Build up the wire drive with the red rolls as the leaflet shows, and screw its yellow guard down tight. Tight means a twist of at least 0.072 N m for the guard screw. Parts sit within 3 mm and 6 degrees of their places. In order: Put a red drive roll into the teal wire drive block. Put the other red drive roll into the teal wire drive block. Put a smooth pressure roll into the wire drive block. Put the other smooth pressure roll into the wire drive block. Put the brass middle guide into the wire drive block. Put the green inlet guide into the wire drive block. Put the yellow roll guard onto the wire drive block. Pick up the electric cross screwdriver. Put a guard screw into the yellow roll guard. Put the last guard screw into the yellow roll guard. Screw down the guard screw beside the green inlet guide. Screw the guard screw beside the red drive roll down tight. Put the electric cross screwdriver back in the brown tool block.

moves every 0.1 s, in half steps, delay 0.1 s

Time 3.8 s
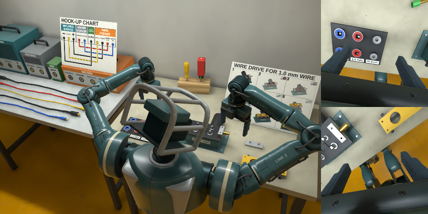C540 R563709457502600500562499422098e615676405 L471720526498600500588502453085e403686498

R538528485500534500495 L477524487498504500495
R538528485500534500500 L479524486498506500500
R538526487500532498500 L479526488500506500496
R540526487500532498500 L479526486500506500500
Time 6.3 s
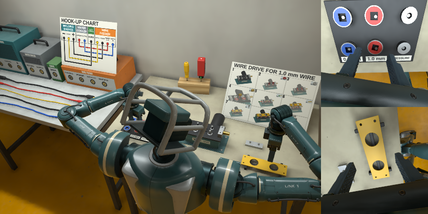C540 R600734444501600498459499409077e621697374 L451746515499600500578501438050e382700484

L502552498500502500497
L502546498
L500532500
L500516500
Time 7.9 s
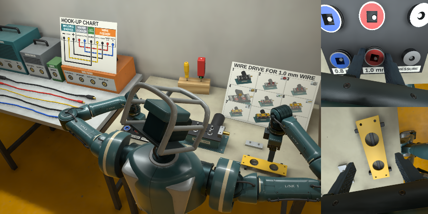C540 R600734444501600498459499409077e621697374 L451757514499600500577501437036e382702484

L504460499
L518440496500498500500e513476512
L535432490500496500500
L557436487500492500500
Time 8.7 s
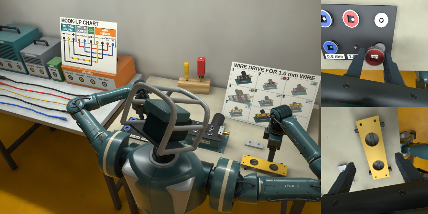C540 R600734444501600498459499409077e621697374 L469737510498600500582502443036e398693496

L583468477500490500500e573462533
L585478475500492500500
L589488474500494498500
L586494473500494498500
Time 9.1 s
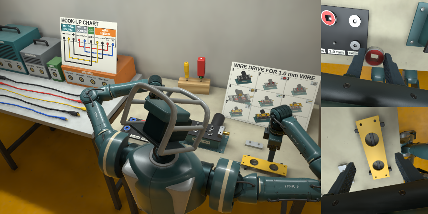C540 R600734444501600498459499409077e621697374 L486731505498600500586502448036e414686503

L588498472500492500500
L590500470500492500500
L590502470500494498500e586484508
L589502468500494498500e586482501
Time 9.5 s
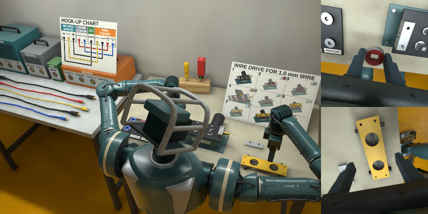C540 R600734444501600498459499409077e621697374 L505730499498600500588502453036e433683506

L587500468502494500500
L589500468502494500500
L588500472500494498500
L590506472500494498500
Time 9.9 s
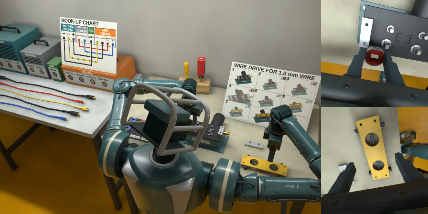C540 R600734444501600498459499409077e621697374 L524731492498600500590502457036e452681505

L586512473
L571514478
L550512487
L523506495
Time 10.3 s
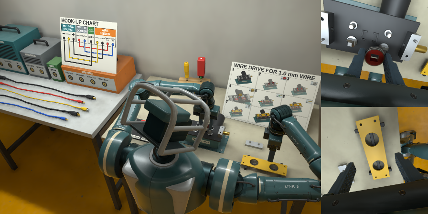C540 R600734444501600498459499409077e621697374 L540733487498600500591502459036e467682501

L506502499
L500500500
hold
hold
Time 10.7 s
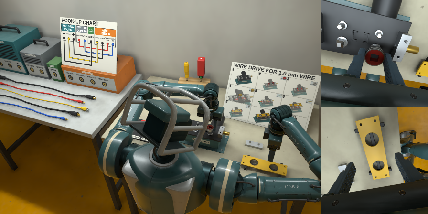C540 R600734444501600498459499409077e621697374 L542734487499600500591501459036e468682501

L500504500
L500508500
L500512500
L500516500
L500518500
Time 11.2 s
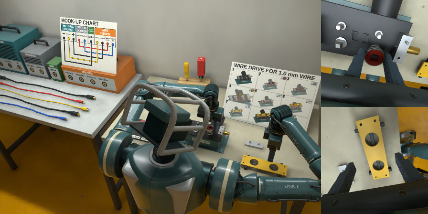C540 R600734444501600498459499409077e621697374 L542736487498600500591502459036e468684501

L500518500
L500516500
L498516500
L498514500
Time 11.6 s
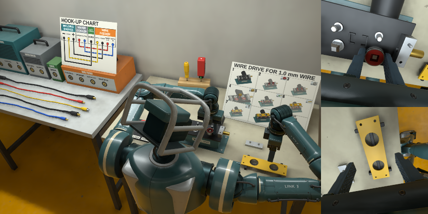C540 R600734444501600498459499409077e621697374 L542739487499600500591501459036e468685502

L498510502
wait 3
L498508500
L498512500
hold
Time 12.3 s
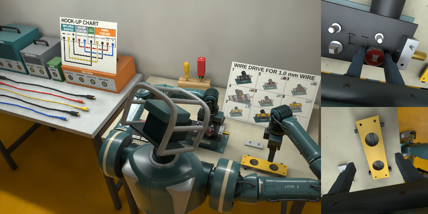C540 R600734444501600498459499409077e621697374 L542741487499600500591501459036e468686502

hold
L498506500
L498504500500500500514
L498502500500500500507
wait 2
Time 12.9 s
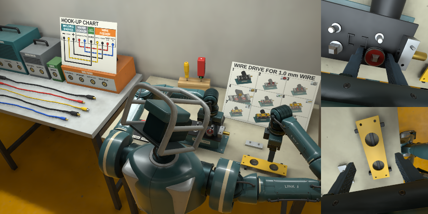C540 R600734444501600498459499409077e621697374 L542741487499600500591501459043e468686502

hold
hold
L500480500e501482496
L498458502
L483448508
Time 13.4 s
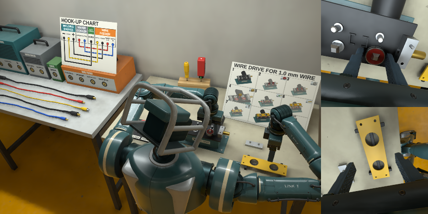C540 R600734444501600498459499409077e621697374 L542737487499600500591501459043e468683501

L465452516
L442470527
L425488539
L415500543498502502500
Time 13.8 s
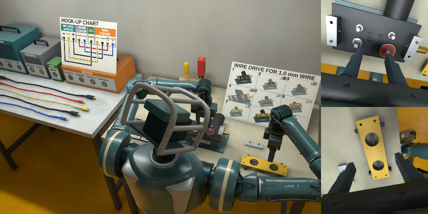C540 R600734444501600498459499409077e621697374 L531730492499600500591501459043e456681504

L413502544498502502503
L413500542
L413498542e411504503
L413500544500502500500e411504497
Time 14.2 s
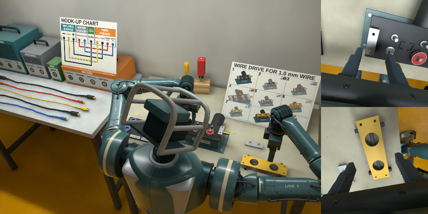C540 R600734444501600498459499409077e621697374 L513730501498600500591501458046e437682507

L415500541
L413500542
L413500544
L415502543
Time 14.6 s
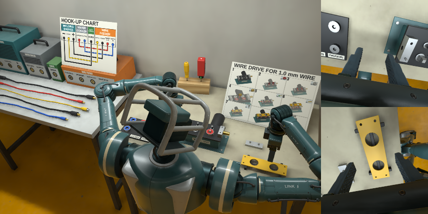C540 R600734444501600498459499409077e621697374 L494730510499600500590501457046e419685505

L417504543500502502500
L417516541
L419530541e435522475
L420538538e439520473
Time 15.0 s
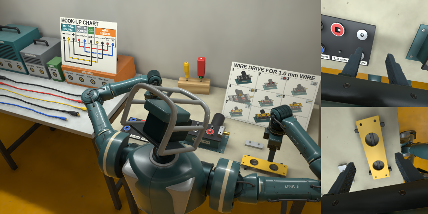C540 R600734444501600498459499409077e621697374 L477733519498600500590501456046e405690500

L425540539500500500500
L428542536
L434546535500502500500
L451560527
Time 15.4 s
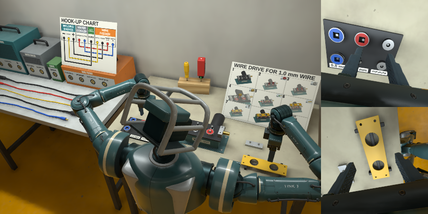C540 R600734444501600498459499409077e621697374 L461742527499600500590501456046e394695494

L471572517
L487568507
L496552501
L500528498
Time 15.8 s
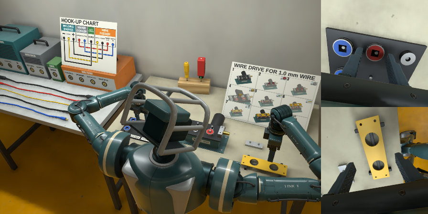C540 R600734444501600498459499409077e621697374 L457756529499600500589501455046e391700493

hold
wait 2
L502500502
L505502503500500500482
hold
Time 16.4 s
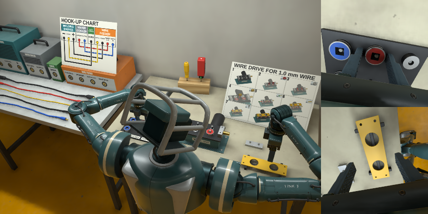C540 R600734444501600498459499409077e621697374 L458757529499600500590501455046e392701493

hold
hold
hold
hold
L498480498
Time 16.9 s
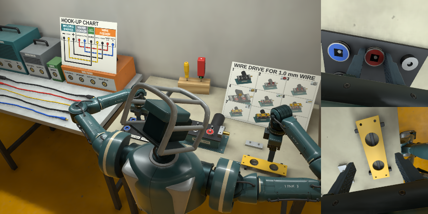C540 R600734444501600498459499409077e621697374 L458757529499600500590501455036e392701493

L500458498
L514438491
L533428482500498500500e521466512
L553430472e535466521
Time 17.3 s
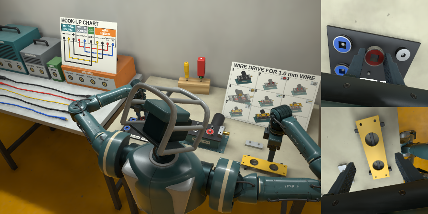C540 R600734444501600498459499409077e621697374 L461746528499600500590501456036e393697494

L566438465500498500500e544468525
L571446462500498500500
L573450461500496500500
L575462459
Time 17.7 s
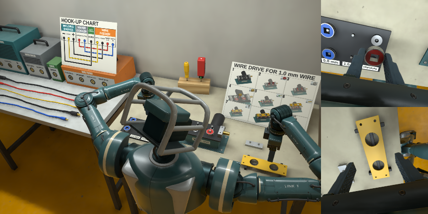C540 R600734444501600498459499409077e621697374 L476734520498600500591502458036e404690500

L577474458
L583484459
L587492458500498498500e576476520
L593498457e582478517
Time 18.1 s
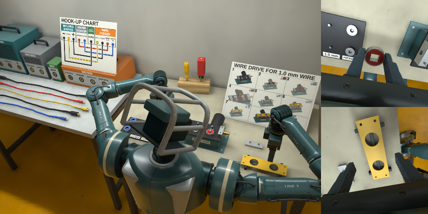C540 R600734444501600498459499409077e621697374 L493730511498600500591502459036e418686504

L591500457500498500500e585484514
L590500455e588486509
L588500454e587486503
L582504455e582492500
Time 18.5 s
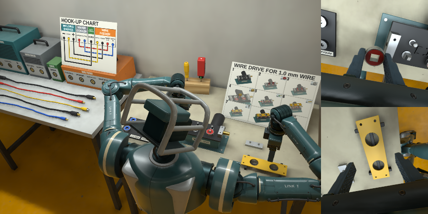C540 R600734444501600498459499409077e621697374 L512730501498600500591502460036e437682506

L579510460500498498500e577498497
L564520467e563502496
L542524478
L520516489
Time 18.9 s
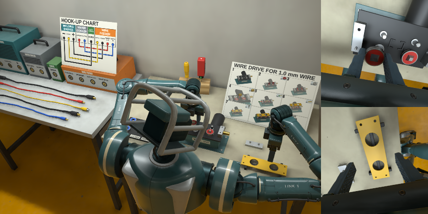C540 R600734444501600498459499409077e621697374 L525733494498600500592501460036e451682506

hold
hold
hold
L498504500500502500500
L498508500
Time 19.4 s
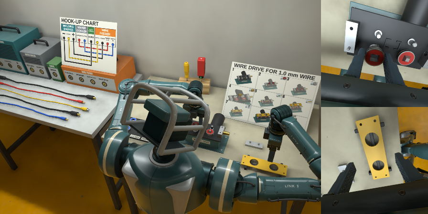C540 R600734444501600498459499409077e621697374 L526734494499600500592501460036e451683506

L500514500
L500516500500502500500
L500518500
L498518500
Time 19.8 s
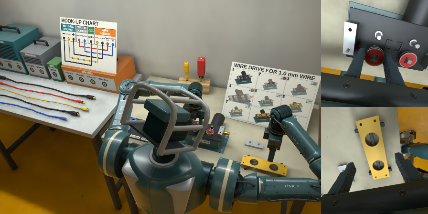C540 R600734444501600498459499409077e621697374 L526737494499600500591501459036e451685506

L500516500
L500516500
L500514500
L500510498
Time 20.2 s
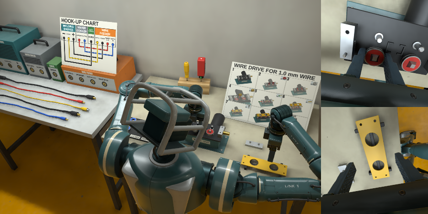C540 R600734444501600498459499409077e621697374 L526741494499600500591501459036e451686507

hold
L500510500
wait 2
L500506500
L500502500500500500515
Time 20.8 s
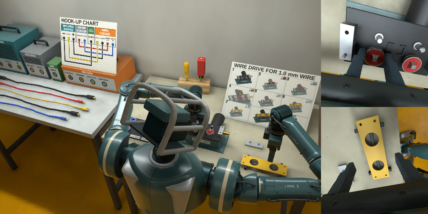C540 R600734444501600498459499409077e621697374 L526741494499600500591501459036e451686507

L500502500500500500507
L500500500
R500500500
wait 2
L500480500
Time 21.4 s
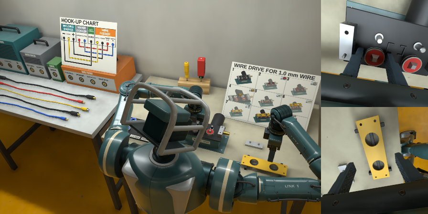C540 R600734444501600498459499409077e621697374 L526741494499600500591501459043e451686507

L498460502
L489446505
L471448506
L445466510
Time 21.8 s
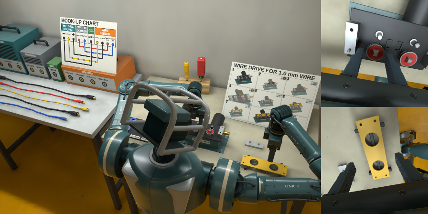C540 R600734444501600498459499409077e621697374 L524733495499600500591501459043e448682506

L421484515
L408498518e408502500
L404500519e405506495
L404500519e408512490
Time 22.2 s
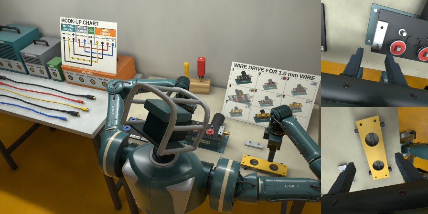C540 R600735444501600498459499409077e621697374 L508729498499600500591501459043e430682506

L408502518498498502500e409514485
L412512518e412516481
L416522517
L418536516
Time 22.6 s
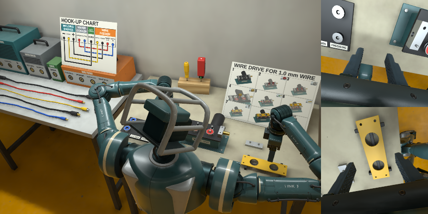C540 R600734444501600498459499409077e621697374 L488731502499600500591501460043e411686502

L421546515500500500500
L426552516
L430556516
L451566511
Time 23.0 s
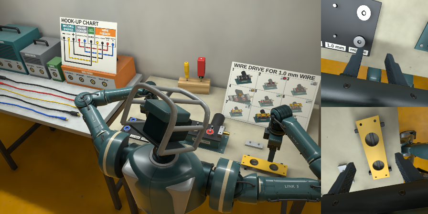C540 R600734444501600498459499409077e621697374 L472741505499600500591501459043e396694495

L475576506
L491568504e491518496
L497552503
L500528500
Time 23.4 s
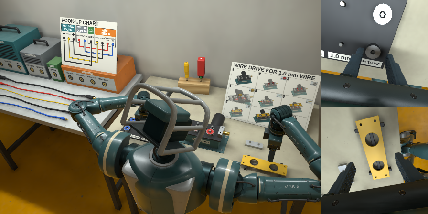C540 R600734444501600498459499409077e621697374 L467755506499600499591501459043e392699494

hold
hold
hold
L498498502
L497496503500500500479
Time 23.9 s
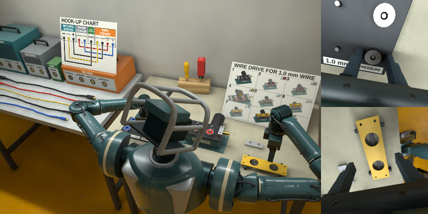C540 R600734444501600498459499409077e621697374 L467757506499600499591501459043e392700494

L497496503
hold
hold
hold
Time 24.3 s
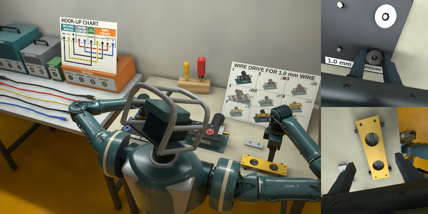C540 R600734444501600498459499409077e621697374 L466757507499600499591501460029e392699494

hold
hold
L500500500500500500490
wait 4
L500480500
L502458500
L510438498
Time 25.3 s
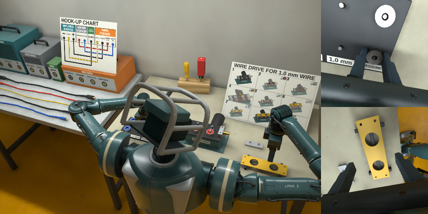C540 R600734444501600498459499409077e621697374 L467753507499600500591501460029e392698493

L524430497
L545432492
L565440488e565460533
L575450487
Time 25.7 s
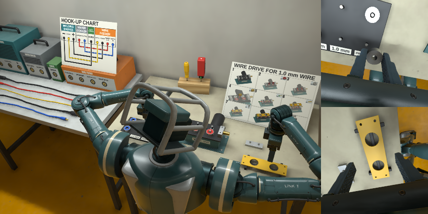C540 R600734444501600498459499409077e621697374 L475739505498600500591501460029e401692498

L577458489
L581468488
L585478487
L587488487
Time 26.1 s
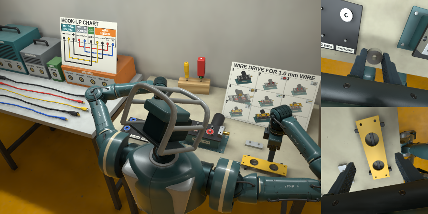C540 R600734444501600498459499409077e621697374 L492731503498600499591502460029e417686504

L589494486e589482515
L591498486e588482509
L591498486e589486505
L591500486e590492500
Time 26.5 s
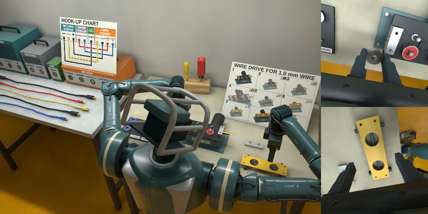C540 R600734444501600498459499409077e621697374 L511731500498600499591502460029e436683507

L594500487e591492494
L591500486e590496490
L589500484e587498485
L585506487
